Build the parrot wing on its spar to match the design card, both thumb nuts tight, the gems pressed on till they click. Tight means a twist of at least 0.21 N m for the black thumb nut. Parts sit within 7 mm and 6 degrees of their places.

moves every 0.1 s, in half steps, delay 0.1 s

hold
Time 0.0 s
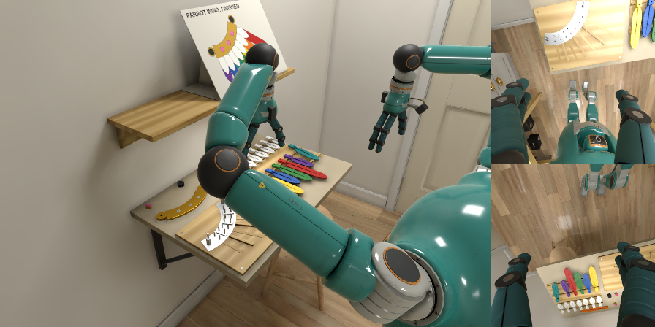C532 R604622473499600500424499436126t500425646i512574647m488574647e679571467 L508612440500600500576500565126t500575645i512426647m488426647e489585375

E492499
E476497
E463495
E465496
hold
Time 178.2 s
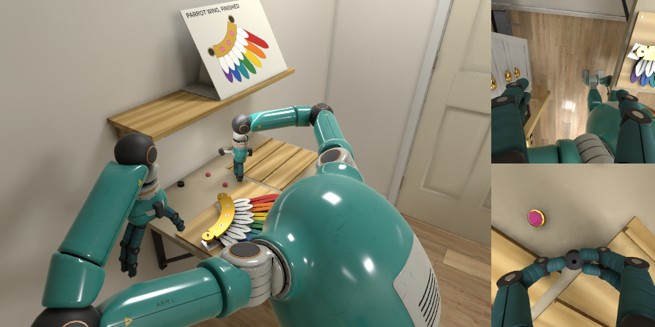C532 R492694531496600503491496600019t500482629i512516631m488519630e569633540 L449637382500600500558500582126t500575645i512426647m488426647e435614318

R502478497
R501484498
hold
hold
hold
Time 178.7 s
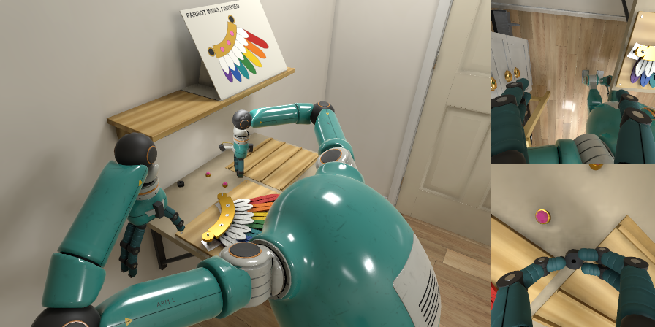C532 R493690531495600503491496600018t500481629i512514630m488519630e569631540 L449637382500600500558500582126t500575645i512426647m488426647e435614318

R497498488501490498500t500505498i500497499
R490492471500476497500i500498500m500496498
R481484447498454496500
R473480425499434494500
R468474408499420494500
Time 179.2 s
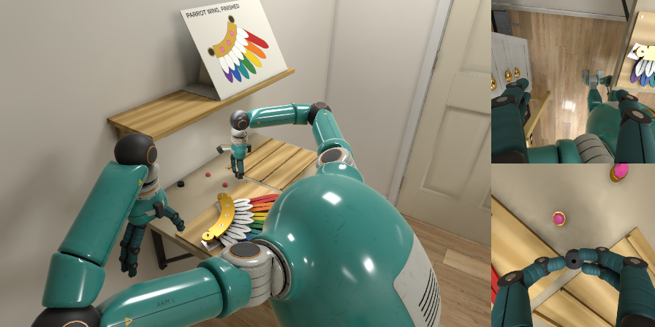C532 R491689527496600502479497598018t500482630i512514630m488519631e565632540 L449637382500600500558500582126t500575645i512426647m488426647e435614318

R466472401498412493500e419500492
R468474405497416495500
R470476415495426496500i500497499m500494497
R480482438495444496500t500504498m500495497
R487490462497466498500
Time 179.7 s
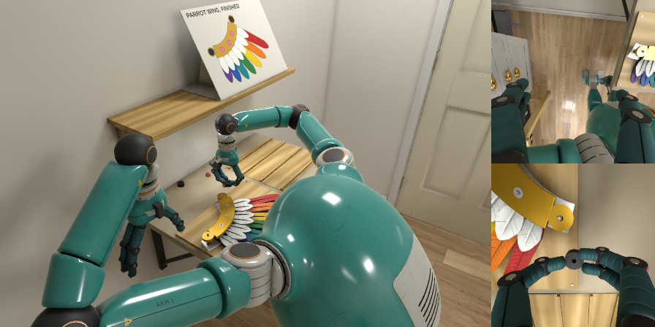C532 R482681500502600498415502552018t500482630i512514631m488519631e545633538 L449637382500600500558500582126t500575645i512426647m488426647e435615318

R494496482497484500500
R498498496
hold
hold
R498500493
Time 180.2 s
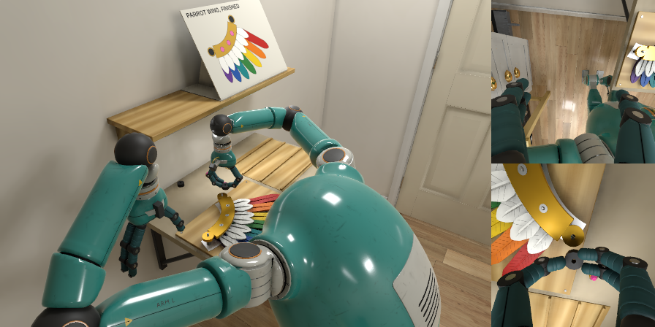C532 R480680495503600497407504537018t500482630i512514631m488519630e541633537 L449637382500600500558500582126t500575645i512426647m488426647e435615318

R494500485
R490500477
R490500474
R493504477
R494508482
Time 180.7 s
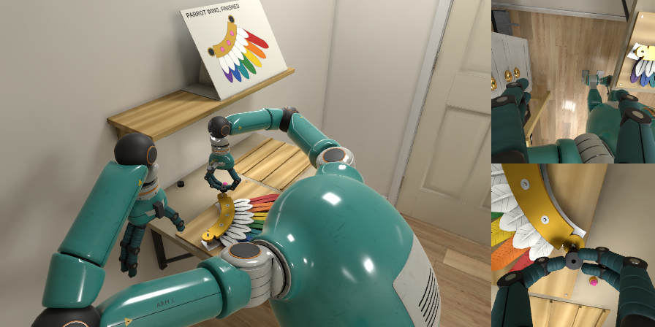C532 R479680491503600497408504538018t500481630i512514631m488519630e537634535 L449637382500600500558500582126t500575645i512426647m488426647e435615318

R496512492
R498514499
R500516500t500506498m500495498
R500518500t500506498
R500520500t500507498i500497499m500494499
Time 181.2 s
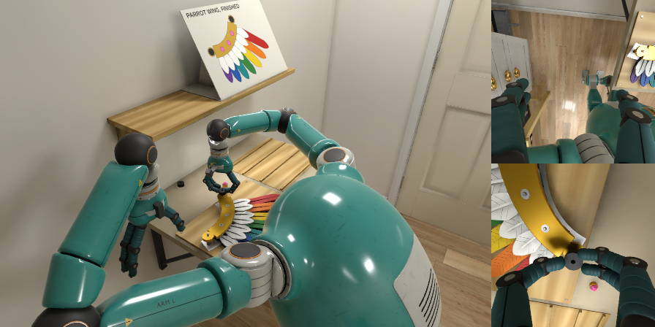C532 R478681489502600497408503538018t500481629i512514630m488518629e535635535 L449637382500600500558500582126t500575645i512426647m488426647e435615318

R500518500t500508497i500495498m500495500
hold
hold
R500512500
R500508500
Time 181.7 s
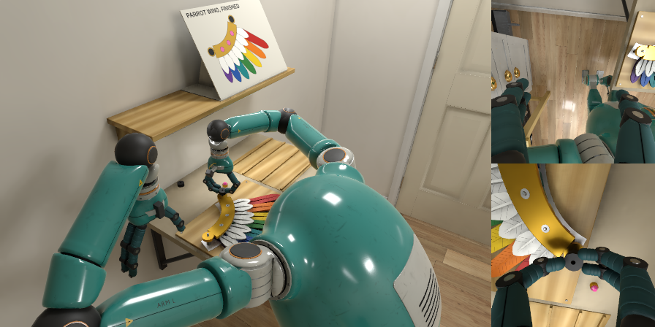C532 R478681489502600497407503538019t500481628i512514630m488519630e535635535 L449637382500600500558500582126t500575645i512426647m488426647e435615318

R500502500
R500496503
R501492508
R506492515t500506497i500494497m500493497
R510494523
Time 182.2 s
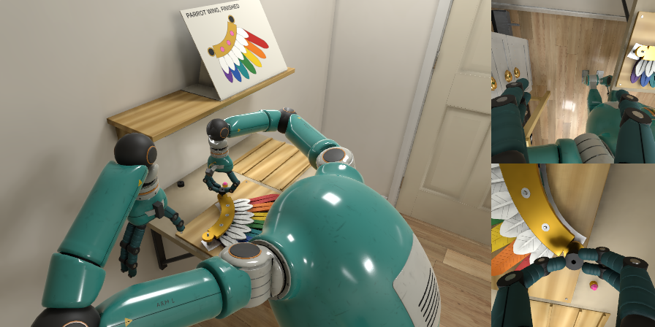C532 R478681489503600497407504538018t500482629i512515631m488519631e536634535 L449637382500600500558500582126t500575645i512426647m488426647e435615318

R510498526
R508500522
R505500517t500504498i500496498m500495498
Rm500495497
hold
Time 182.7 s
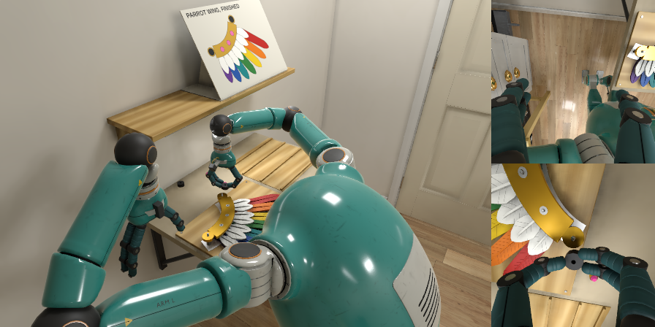C532 R480680495503600497407504538018t500481630i512515631m488519631e540634537 L449637382500600500558500582126t500575645i512426647m488426647e435615318

hold
R498500496e498490499
R497500490e492492497
R494500482
R492502475
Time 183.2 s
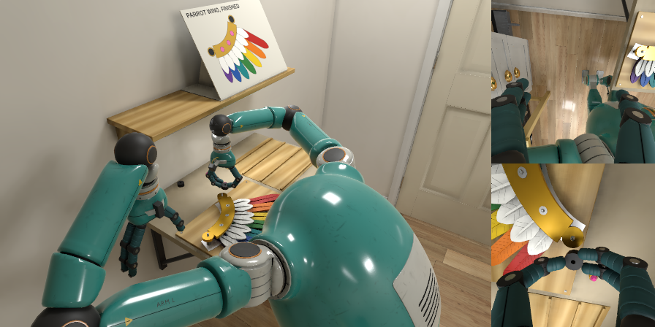C532 R480680495503600497408504538018t500481630i512514631m488519630e540633536 L449637382500600500558500582126t500575645i512426647m488426647e435615318

R492500475
R492502478
R494506485
R496510492
R500512497
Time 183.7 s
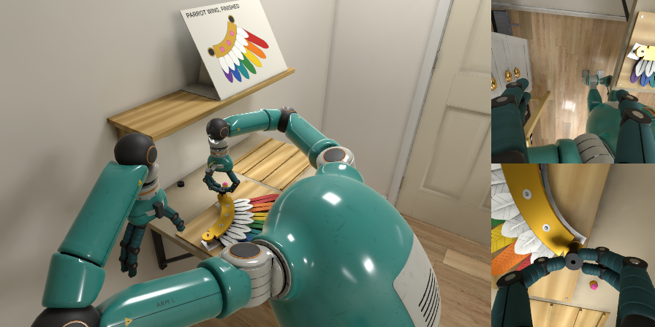C532 R478680489503600497407504538018t500481630i512514631m488519630e535634535 L449637382500600500558500582126t500575645i512426647m488426647e435615318

R501512498
R500510500
R500508500
hold
Rt500505498i500495498m500494497
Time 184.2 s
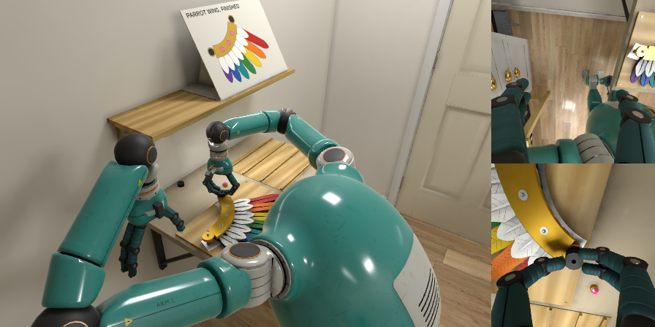C532 R478683488503600497407504538018t500481629i512515631m488519630e535635535 L449637382500600500558500582126t500575645i512426647m488426647e435615318

Rt500506498m500493497
Ri500494497
Rt500505498i500496498m500495498
Rt500502499i500498499m500498499
Rt500499500i500501500m500501500
Rt500497500i500502500m500502500
Rt500496500i500504500m500504500
Rt500495501i500505500m500505500
Rt500497500m500503500
Ri500505500m500501500
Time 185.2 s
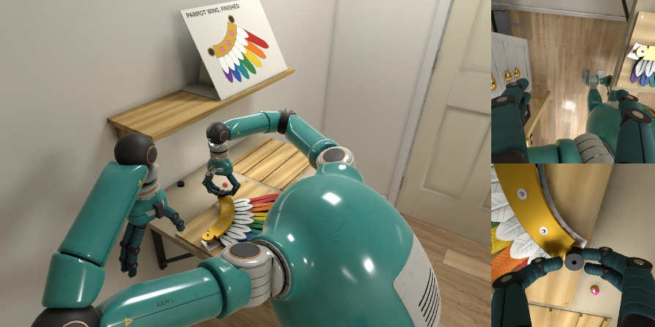C532 R478683488503600497407504538027t500477629i512519631m488523630e535635535 L449637382500600500558500582126t500575645i512426647m488426647e435615318

Rm500499500
hold
Rt500500501
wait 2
R502504501502500501500
R500506503505500504500
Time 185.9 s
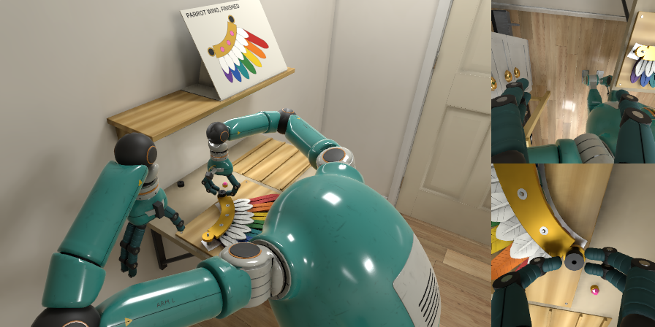C532 R478683488503600497407504538030t500476630i512523631m488523630e535635535 L449637382500600500558500582126t500575645i512426647m488426647e435615318

R502508504505500504500
R503506502503500502500
hold
R500502500502500501500
hold
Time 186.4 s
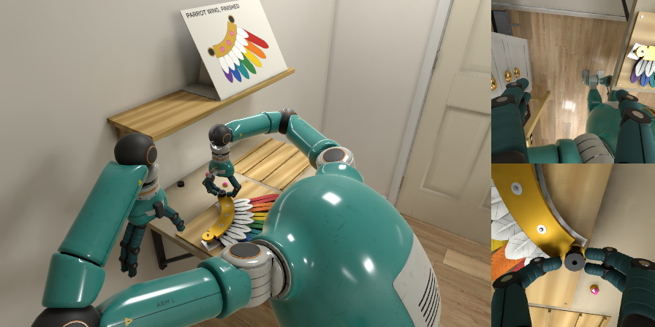C532 R478685489500600500407500538030t500476630i512523631m488523630e536636535 L449637382500600500558500582126t500575645i512426647m488426647e435615318

R500500500
Rt500504500i500496500m500496501
Rt500505500i500495500
Ri500495500m500495500
Rt500503500i500495500m500494500
Rt500498500i500500499m500495500
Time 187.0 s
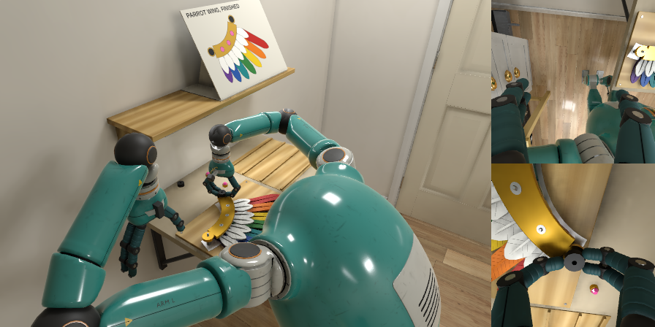C532 R478685489500600500407500538023t500480630i512520631m488520631e536636535 L449637382500600500558500582126t500575645i512426647m488426647e435615318

Rm500495500
Rt500501499i500497499m500499499
Rt500504497i500495498m500497497
Rt500506497i500493498m500496497
Rm500495497
Rt500506498i500493498m500494498
hold
R503500500500504500500t500505498
R503500500500530500500m500494497
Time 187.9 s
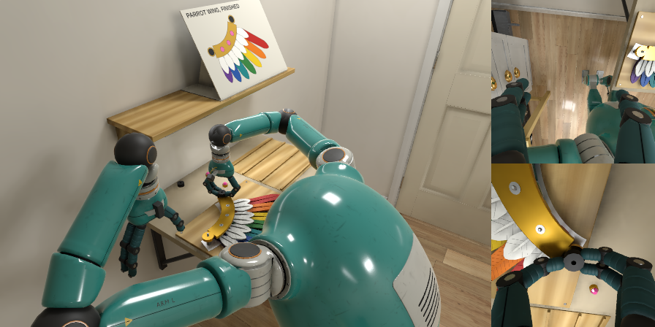C532 R478685489500600500407500538019t500481629i512518631m488516631e536636535 L449637382500600500558500582126t500575645i512426647m488426647e435615318

R503500500498556499500i500493497
R503500500498568499500
R503500500498566499500
R502500501500542500500
R502500501500516500500
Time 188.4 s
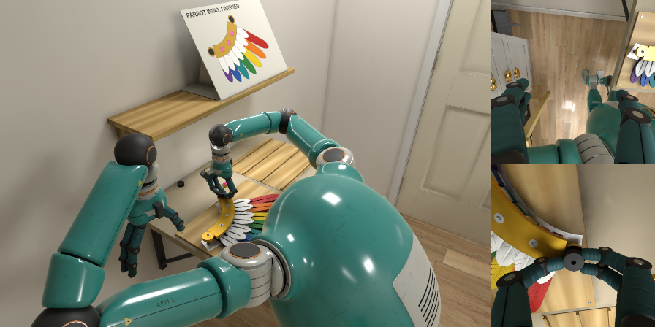C532 R478685489500600500433500574019t500481629i512518631m488516631e536635535 L449637382500600500558500582126t500575645i512426647m488426647e435615318

R502500501500504500500
hold
R502500501500508500500t500506497
R502500501498546499500i500492497e504490501
R502500501498586499500i500492496m500494497 Le500500500
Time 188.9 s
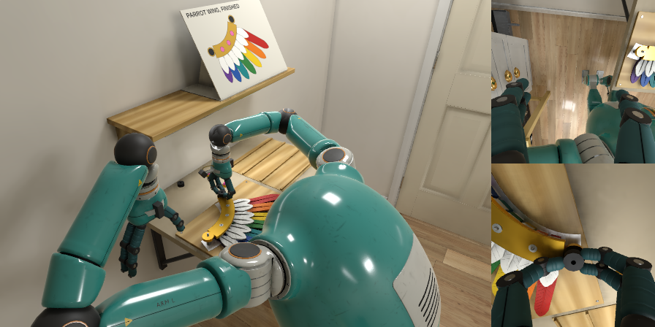C532 R478685489500600501440499580019t500481629i512518631m488516631e536635535 L449637382500600500558500582126t500575645i512426647m488426647e435615318

R502500501498604499500
R502500501498608499500
R502500501498608499500
R502500501498610499500e506488502
R502500501498610499500
